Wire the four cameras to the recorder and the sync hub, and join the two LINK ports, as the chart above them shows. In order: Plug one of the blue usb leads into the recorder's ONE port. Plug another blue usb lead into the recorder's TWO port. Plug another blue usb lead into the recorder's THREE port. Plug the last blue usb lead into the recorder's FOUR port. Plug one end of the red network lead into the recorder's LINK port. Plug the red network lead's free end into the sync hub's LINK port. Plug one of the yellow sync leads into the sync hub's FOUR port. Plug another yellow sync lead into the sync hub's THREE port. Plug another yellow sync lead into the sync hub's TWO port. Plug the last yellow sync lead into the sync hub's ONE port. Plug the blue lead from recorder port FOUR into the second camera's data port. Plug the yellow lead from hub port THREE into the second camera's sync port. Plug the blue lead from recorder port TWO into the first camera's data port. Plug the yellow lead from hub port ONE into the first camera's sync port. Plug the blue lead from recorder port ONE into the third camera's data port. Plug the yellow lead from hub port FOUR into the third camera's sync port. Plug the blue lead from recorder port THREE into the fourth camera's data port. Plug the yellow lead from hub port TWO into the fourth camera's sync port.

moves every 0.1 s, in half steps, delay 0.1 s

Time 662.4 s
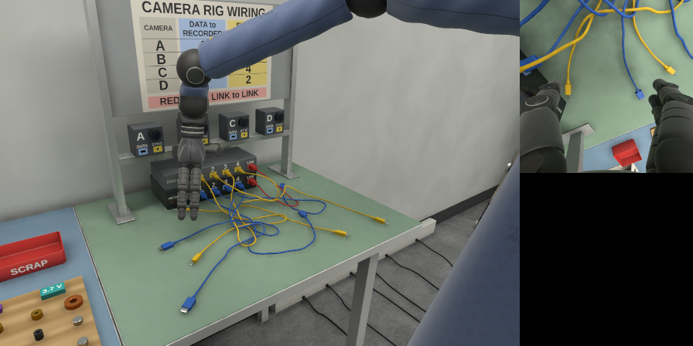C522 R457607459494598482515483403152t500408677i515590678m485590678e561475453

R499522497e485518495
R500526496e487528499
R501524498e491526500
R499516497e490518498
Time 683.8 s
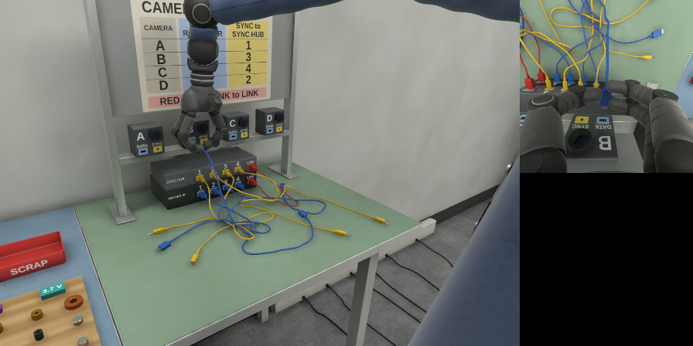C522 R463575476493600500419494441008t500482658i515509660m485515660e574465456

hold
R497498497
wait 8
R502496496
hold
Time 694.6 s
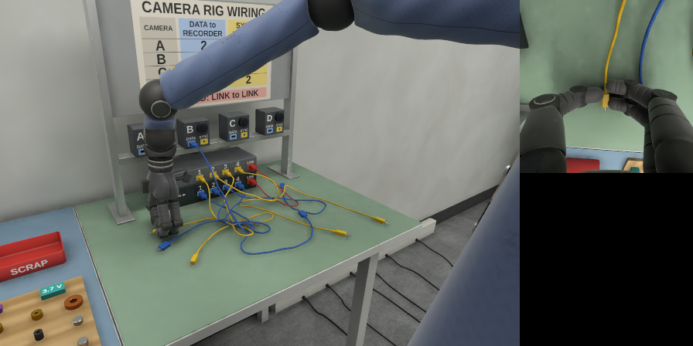C522 R440623447495600495561500421004t500484658i515508659m485513659e541482441

hold
hold
R501496498
R501492498
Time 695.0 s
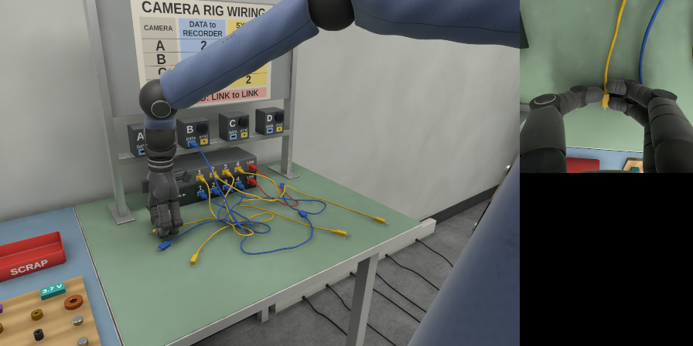C522 R440623447495600495561500421004t500485658i515508660m485513660e541482442

R500486496
R501476494
R504468491
R507464490
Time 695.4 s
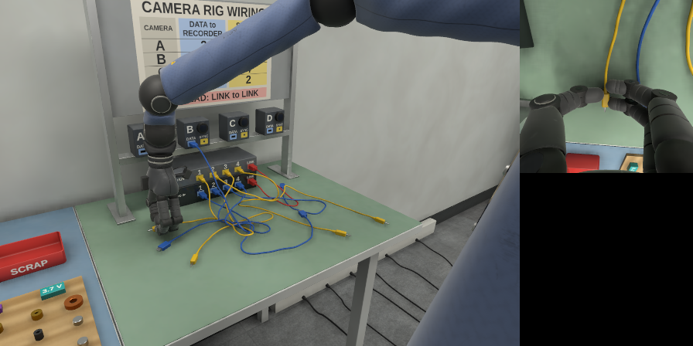C522 R441619447494600496561500421004t500485658i515508660m485513660e542479442

R505472489
R502484495
hold
hold
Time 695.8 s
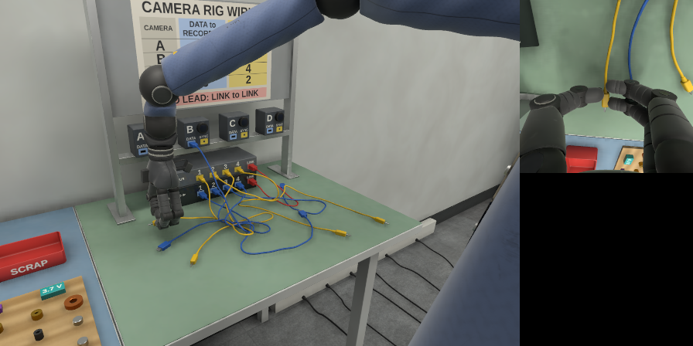C522 R442615446495600496561500421004t500485658i515508660m485513660e543476442

hold
R505470489500506500500
R510440483498516499500
R516416483497530497500
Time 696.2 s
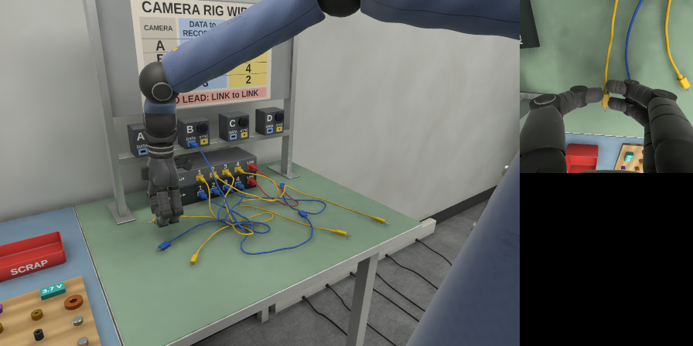C522 R442609444494600495557499418004t500485658i515508660m485513660e546473444

R521410483494544495500
R525406489492558494500
R530406496488568492500e544476520
R537408506487572494500e558480527
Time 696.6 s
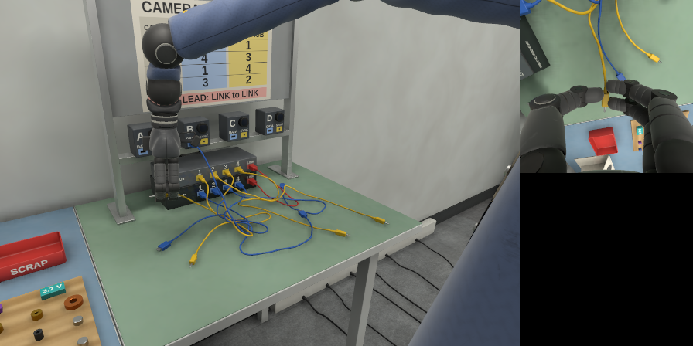C522 R448590442495600492519493402004t500485658i515508660m485513660e556465448

R543414516486574496500e571488532
R553428529486576498500e585500539
R560438541487576500500e595506541
R564454553486572502500
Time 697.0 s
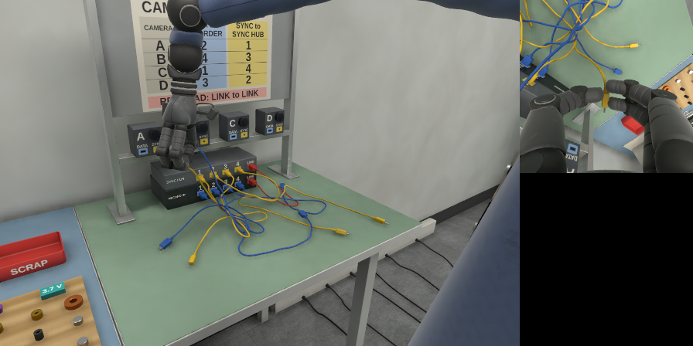C522 R459574449489599488464484408003t500485659i515508660m485513660e575463456

R565468565488570503500
R561486574489566504500
R552498579491558505500
R537508578494542504500e554528516
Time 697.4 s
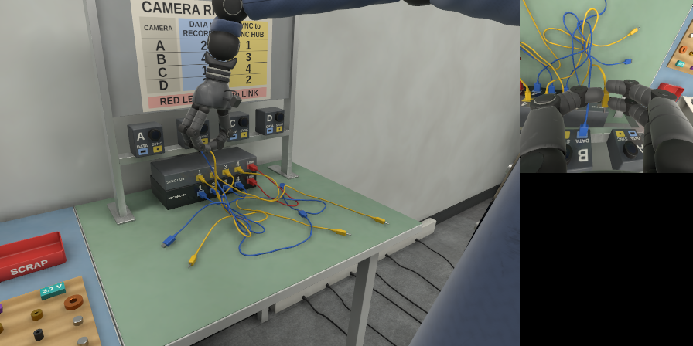C522 R472570465479597488426476437003t500485659i515508660m485513660e597470464

R519516575497528503500e524524509
R499518564499514502500e497518503
R488516550e480516500
R490508526
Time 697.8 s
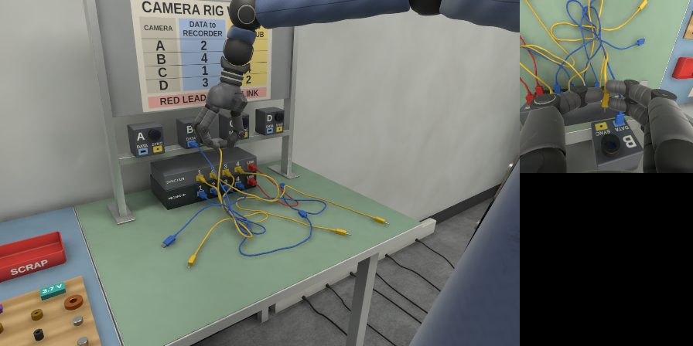C522 R473574478476596488419474448003t500485659i515508660m485513660e599472465

hold
hold
R500496496
hold
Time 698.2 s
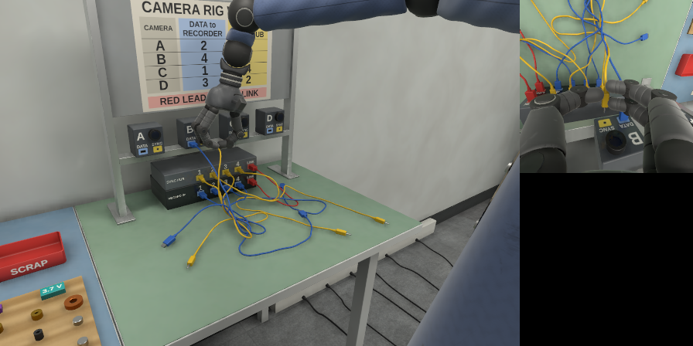C522 R473575480476596489419474448003t500485659i515508660m485513660e598473465

hold
R497498497
R497498497
hold
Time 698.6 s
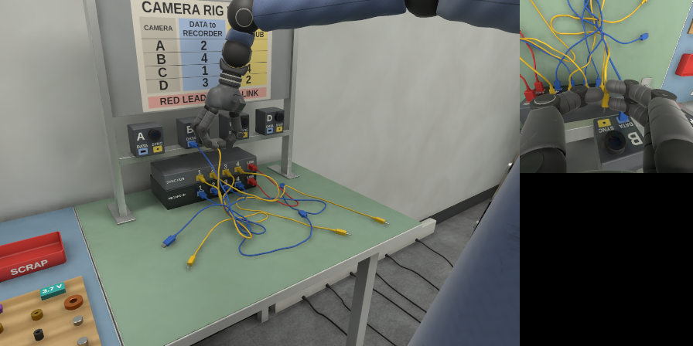C522 R472575480476596489419474448003t500485659i515508660m485513660e598473465

R499496497
hold
hold
hold
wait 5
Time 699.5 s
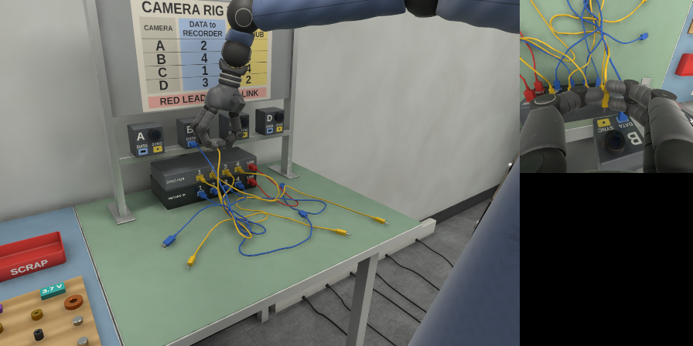C522 R472575480476596489419474448003t500485659i515508660m485513660e598473465

R502496496
hold
hold
hold
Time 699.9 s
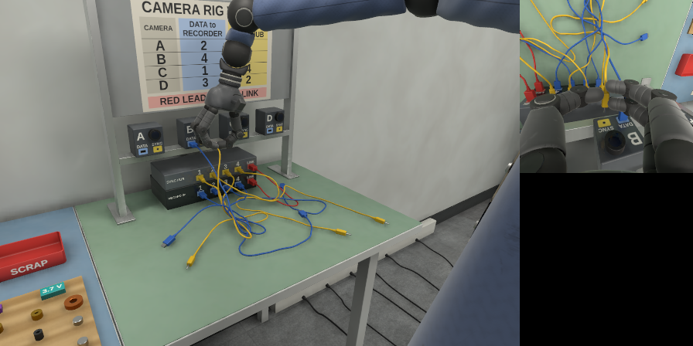C522 R472575480476596489419474448003t500485659i515508660m485513660e598473465

R494494508494496495500
R488490517487492490500
R485492519
R486494516497498497500
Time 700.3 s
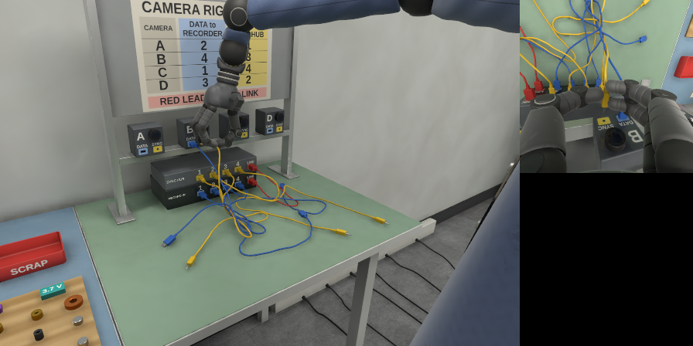C522 R471574483480596483420474446003t500485659i515508660m485513660e590473463

R492496512
R494498508
R495502506
R493502506
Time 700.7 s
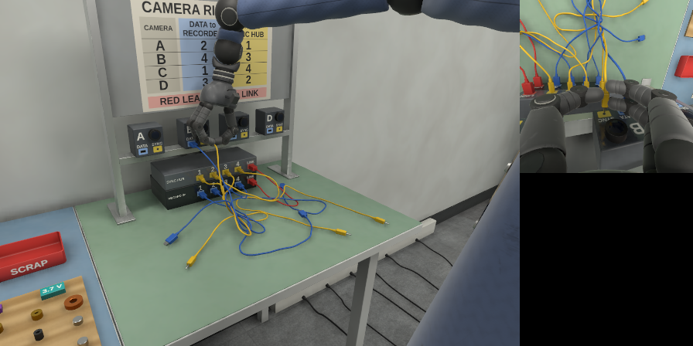C522 R469575486481597482420474446003t500485659i515508660m485513660e587473462

R494500504
R495498502
R497494501
R497494501
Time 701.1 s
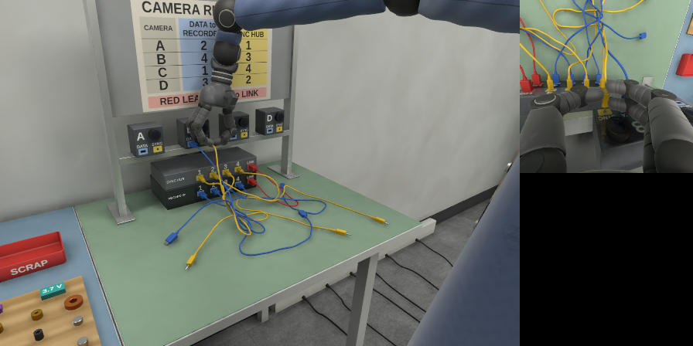C522 R468575487481597482420474446003t500485659i515508660m485513660e585473462

hold
Rt500517490i500487493m500486493
hold
hold
